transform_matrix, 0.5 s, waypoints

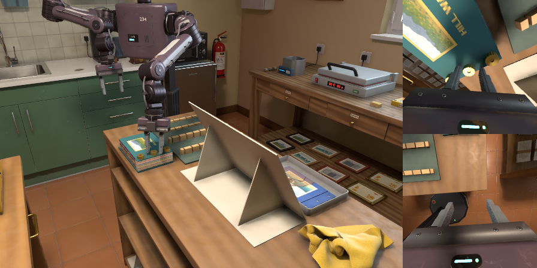R 422 7 184, 11 13 -98, 77 -63 0, 70. L 685 348 69, 23 5 -97, -21 98 0, 38. Base. Camera 1550 837 603, -85 -30 -43, -33 94 0
right matrix: 0.624 0.773 0.113 0.422 0.762 -0.634 0.133 0.007 0.174 0.003 -0.985 0.184; gripper: 0.070
left matrix: -0.951 -0.207 0.231 0.685 -0.201 0.978 0.050 0.348 -0.236 0.001 -0.972 0.069; gripper: 0.038
base: 0.000 0.000 0.000

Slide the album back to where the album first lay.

left matrix: -0.950 -0.206 0.234 0.686 -0.200 0.978 0.051 0.348 -0.240 0.001 -0.971 0.068; gripper: 0.033
